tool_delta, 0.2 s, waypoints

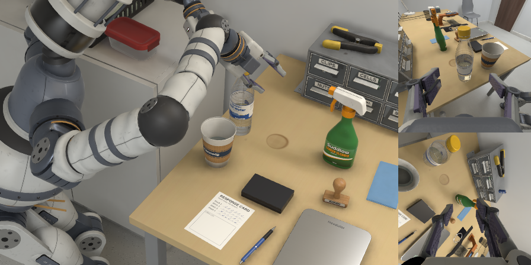R 171 897 1183, 57 75 32, 66 -66 36, 50. L 76 1024 1414, 45 50 -74, -85 0 -52, 100. Camera 1186, 1 67 74, 100 -2 0

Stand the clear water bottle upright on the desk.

done
